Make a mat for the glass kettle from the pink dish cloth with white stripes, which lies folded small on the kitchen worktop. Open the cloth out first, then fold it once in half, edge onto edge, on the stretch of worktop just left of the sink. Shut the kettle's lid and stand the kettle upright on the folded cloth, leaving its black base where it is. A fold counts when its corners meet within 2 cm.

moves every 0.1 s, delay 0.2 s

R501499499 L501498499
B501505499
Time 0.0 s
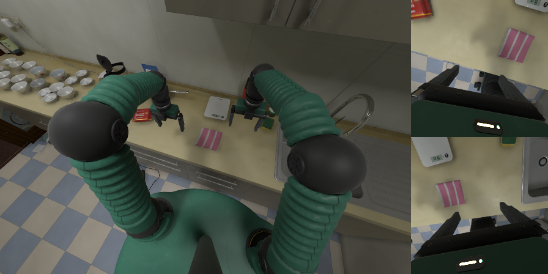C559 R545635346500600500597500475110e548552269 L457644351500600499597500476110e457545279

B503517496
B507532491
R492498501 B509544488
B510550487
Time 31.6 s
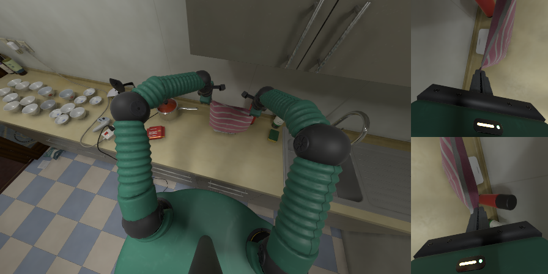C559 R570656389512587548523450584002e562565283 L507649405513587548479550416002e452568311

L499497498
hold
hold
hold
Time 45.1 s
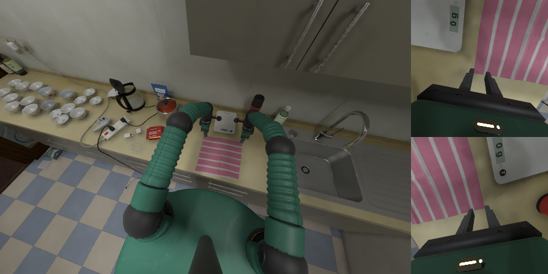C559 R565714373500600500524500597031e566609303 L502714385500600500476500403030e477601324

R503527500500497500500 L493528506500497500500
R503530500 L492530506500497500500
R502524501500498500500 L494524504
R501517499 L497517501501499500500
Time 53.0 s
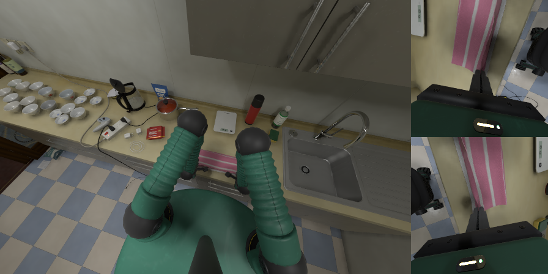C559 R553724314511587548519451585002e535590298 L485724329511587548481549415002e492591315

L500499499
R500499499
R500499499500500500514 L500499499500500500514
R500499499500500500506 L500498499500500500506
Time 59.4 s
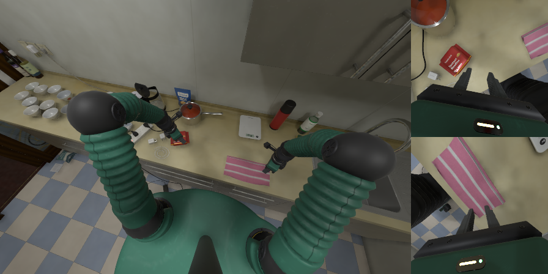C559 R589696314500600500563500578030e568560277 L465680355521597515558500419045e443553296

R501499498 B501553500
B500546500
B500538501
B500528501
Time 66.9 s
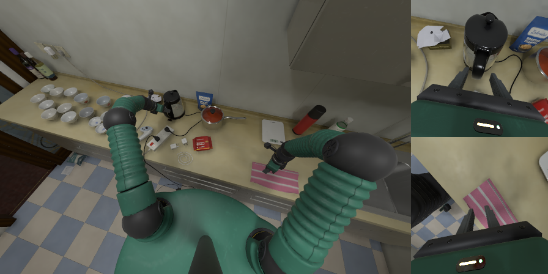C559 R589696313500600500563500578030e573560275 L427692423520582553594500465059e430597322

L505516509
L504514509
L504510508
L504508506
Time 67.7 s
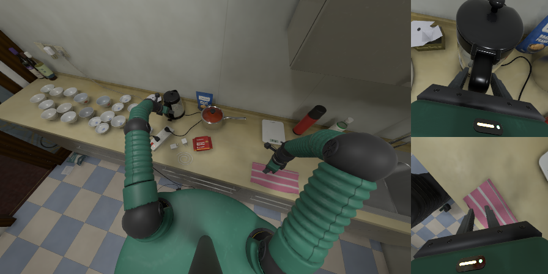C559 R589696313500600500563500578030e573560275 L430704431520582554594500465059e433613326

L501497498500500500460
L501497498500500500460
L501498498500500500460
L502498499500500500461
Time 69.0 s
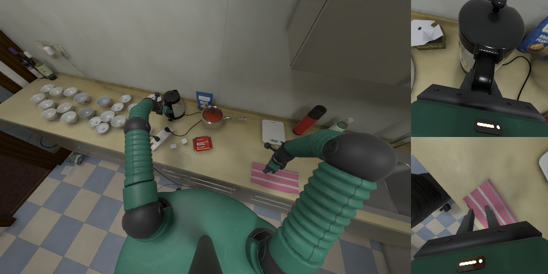C559 R589696313500600500563500578030e573560274 L430702430519584551594499466029e435609325

L498457492
L498456491
L499460492
L500474495
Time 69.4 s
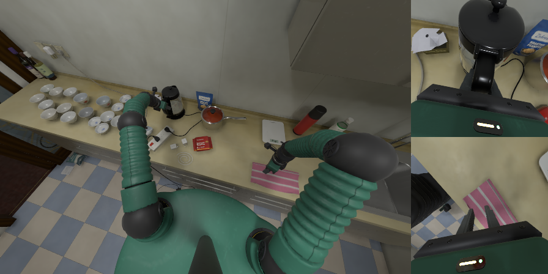C559 R589696313500600500563500578030e573560274 L429688428519583552594500466029e434596322

hold
hold
hold
L496494479504505499500
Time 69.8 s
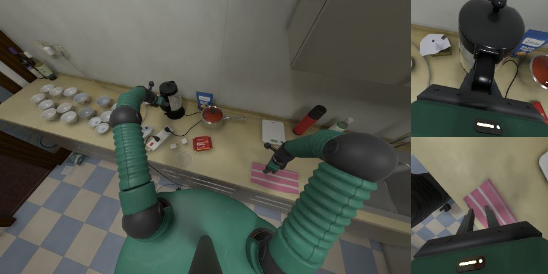C559 R589696313500600500563500578030e573560274 L429681427519583552594500466029e434592321

L491493459504511499500e475473480
L488491448503512499500e472473477
L489492448502512499500e473479476
L490495449502512500500e471484476
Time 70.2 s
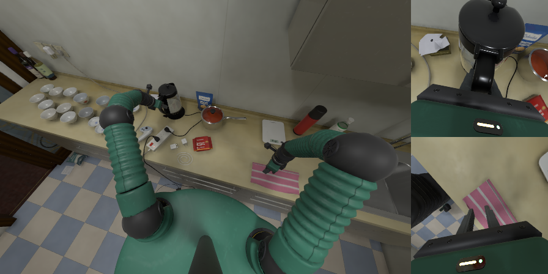C559 R589696312500600500563500578030e573560274 L426681416525582552590500456029e426583313

L492496451501512499500e474486475
L496495453501512499500e478488477
L500494454502513499500e481490478
L506495456502513499500e484492480
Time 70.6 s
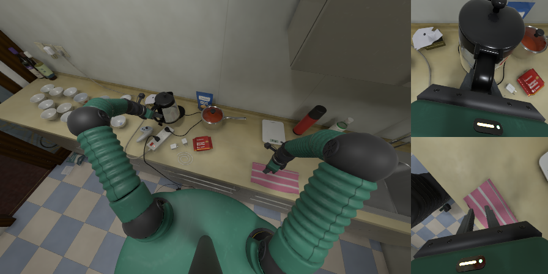C559 R589696313500600500563500578030e573560275 L422680397534582546581500441029e417576303

L512495458502513498500e487493482
L520495462501515498500e491494487
L526496465501517498500e494495490
L532496467502518498500e497496493
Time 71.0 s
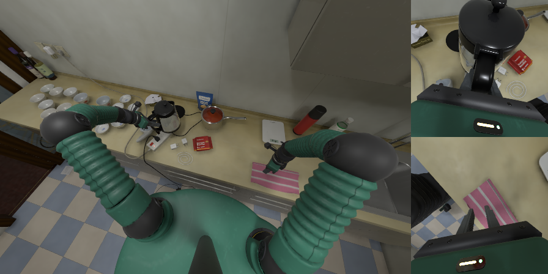C559 R590695313500600500563500578030e573560275 L424680380542582539568501426029e413571296

L538496469502518498500e500496496
L542496471501517498500e503497499
L546496473501517498500e505498502
L547497473501518498500e505499504
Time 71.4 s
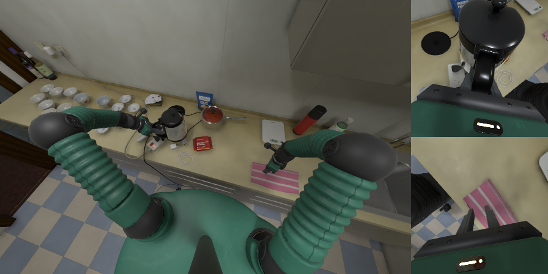C559 R590696313500600500563500578030e573560275 L437681367550582527546501411029e414568294

L546496473501518498500e506500505
L544496473501517497500e506501506
L541496475501516497500e506502507
L526496484501510497500e503503505
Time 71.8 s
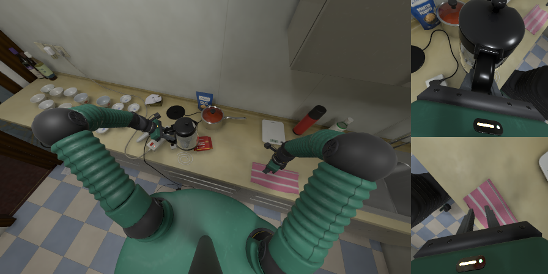C559 R589696313500600500563500578030e573560275 L456681357555583513521501402029e419565296

L510496493e498504502
Le496505501
L499495498
L500495498500500497500
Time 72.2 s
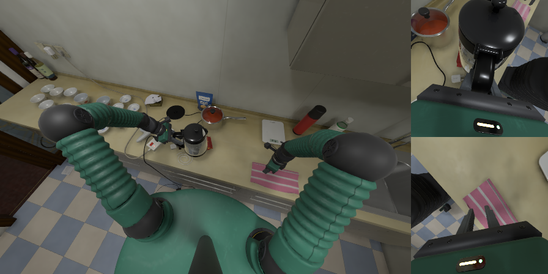C559 R589696313500600500563500578030e572560275 L465681352557582506509501400029e420565297

B500495500
L501496498500500497500 B500484500
B500472500
B500462501
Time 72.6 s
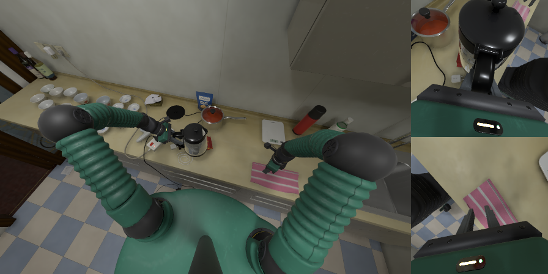C559 R590695313501600500563500578030e576560274 L466681352558581506510501400029e423565296

B499453501
B499446500
B500441500
B500437500
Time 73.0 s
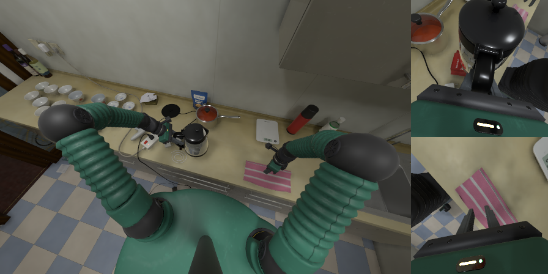C559 R592696312500600500563500578030e580561273 L468681351558581506510501400029e427565295

L498497499500500497500 B499435501
L498496499 B499436501
B499439500
B499443500
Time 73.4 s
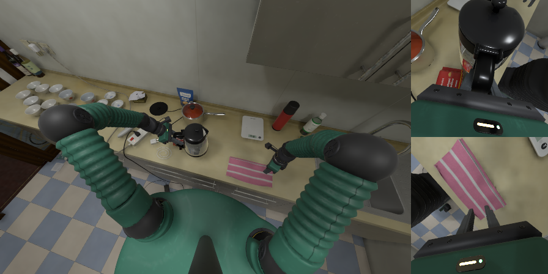C559 R590696313500600500563500578030e577560274 L466681352558581505509500400029e423566296

B500449500
L498497499 B500457500
B500467500
B500477500
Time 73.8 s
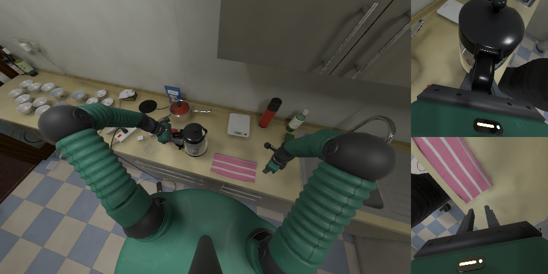C559 R588696314500600500563500578030e573560275 L464681352558581506509501400029e420566297

B500488500
hold
hold
hold
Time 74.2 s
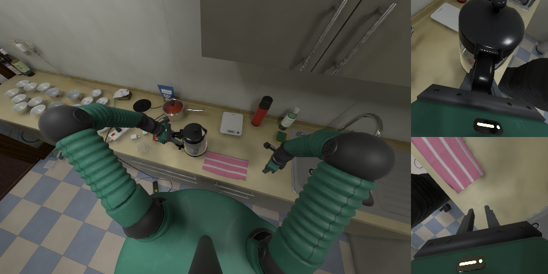C559 R587696314499600500563500578030e568560276 L463681352558582506509500400029e415566298

hold
hold
L506496496
R502499498 L518499490
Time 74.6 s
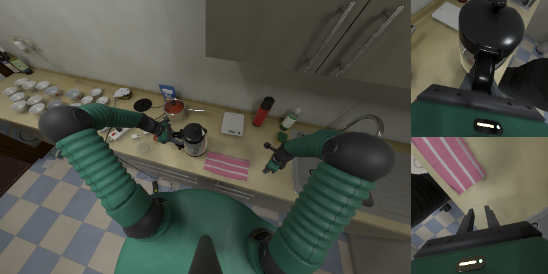C559 R590696313500600500563500578030e574560275 L465682352558581506509500400029e421566297

L533503483
L542504479
L542504479
L542504479
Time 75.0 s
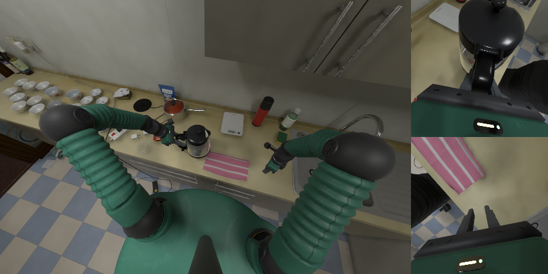C559 R589696313500600500563500578030e573560275 L474684348557582507510501401029e422565298

L542504479
L542504479
L542504479
L541504479
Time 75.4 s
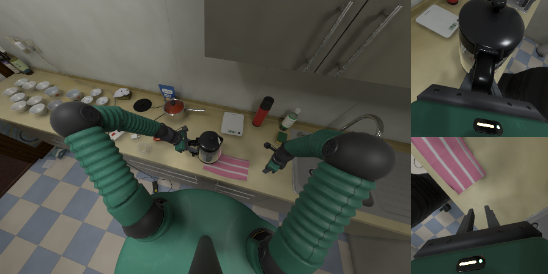C559 R589696313500600500563500578030e572560275 L491688340557582507510501401029e425567302

L540505480
L536507482
L530510485
L522514489
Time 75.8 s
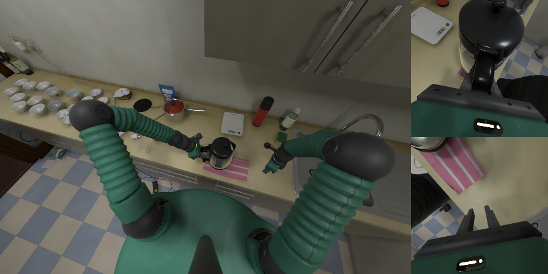C559 R589696313500600500563500578030e572560275 L508692333557582507510501401029e429573309

L515517493
L509517496
L505514498
L502510499
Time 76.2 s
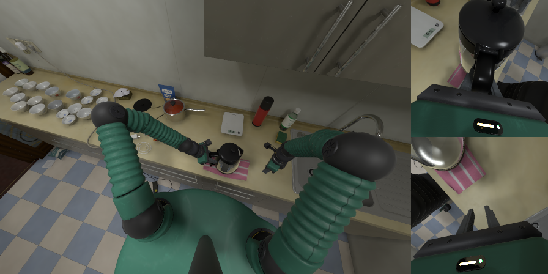C559 R589696313500600500563500578030e572560275 L517700329557582506509500400029e430584317

L500506498
L499501498
hold
hold
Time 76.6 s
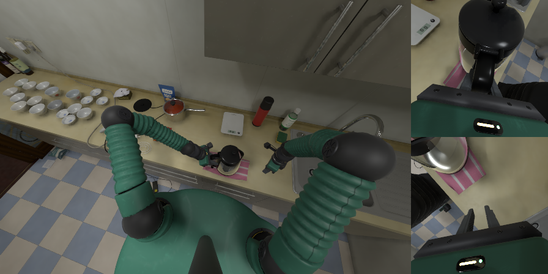C559 R589696313500600500563500578030e572560275 L518706329558581505509500400029e428590319

hold
L500500499500500501533
hold
L500499499
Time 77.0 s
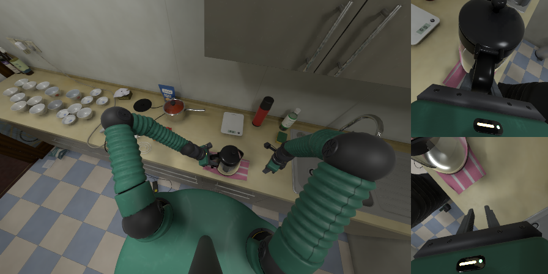C559 R589696313500600500563500578030e572560275 L518706329558581505509500400029e429589319

hold
hold
hold
L495492498
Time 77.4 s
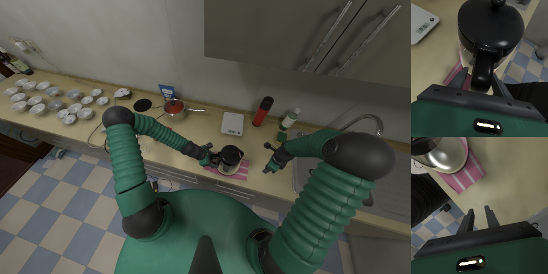C559 R589696314500600500563500578030e572561276 L518706329558582505509500400062e429589320

L487480497
L480470497
L478468496
L477469496
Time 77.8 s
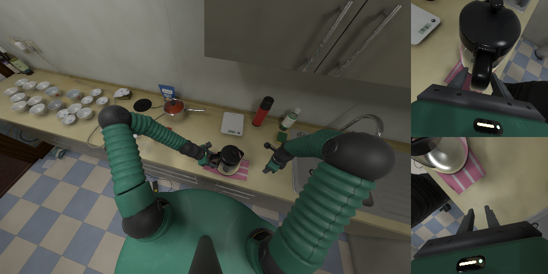C559 R589696313500600500563500578030e572561275 L514701328558581505510500400062e427581314

L476470497
L471470497
L463471496e496466462
L456472495e498468459
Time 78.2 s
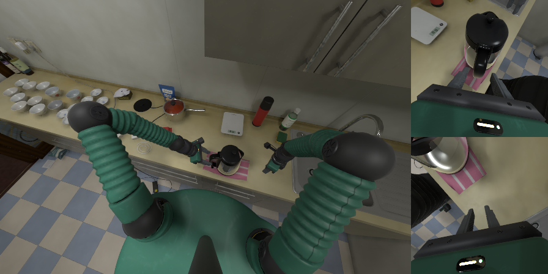C559 R589696314500600500563500578030e572561276 L504688328558581506510500400062e423567301

L454472495e499472459
L464479495e500481469
L482489497e501492486
L496497499e501499498
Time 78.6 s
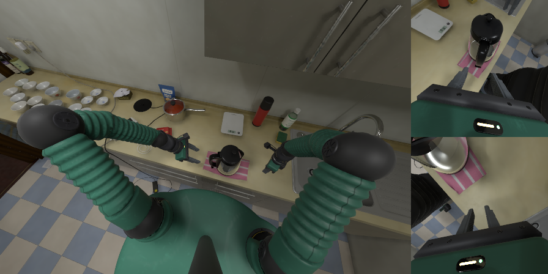C559 R589696314500600500563500578030e572561276 L486676326558581506510501401062e423555285

Le500500502
hold
hold
hold
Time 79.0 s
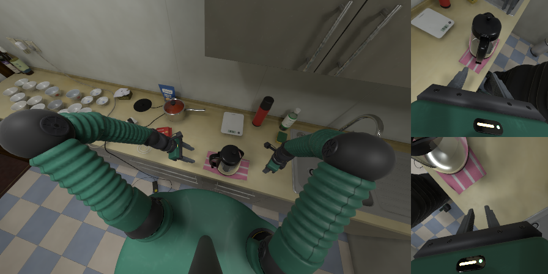C559 R589696314500600500563500578030e572561276 L484675326558581506510500400062e423555284

hold
hold
hold
hold
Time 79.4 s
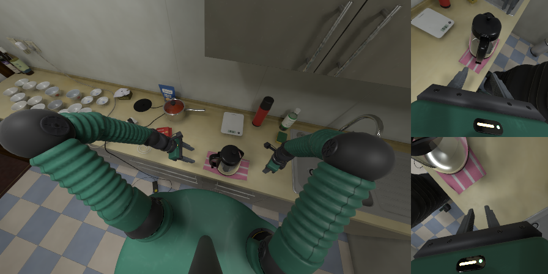C559 R589696314500600500563500578030e572561276 L484675326558581506510500400062e423555284

hold
hold
hold
hold
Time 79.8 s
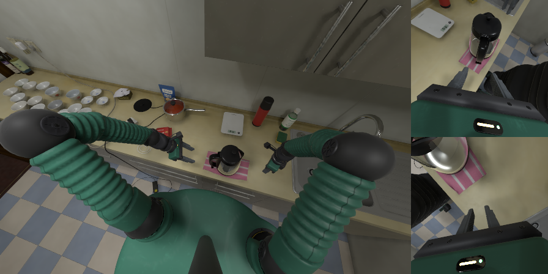C559 R589696314500600500563500578030e572561276 L484675326558581506510500400062e423555284

hold
hold
hold
hold
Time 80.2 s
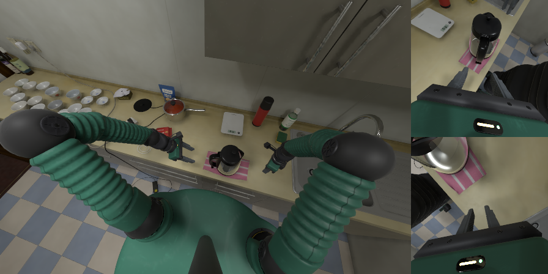C559 R589696314500600500563500578030e572561276 L484675326558581506510500400062e423555284

done
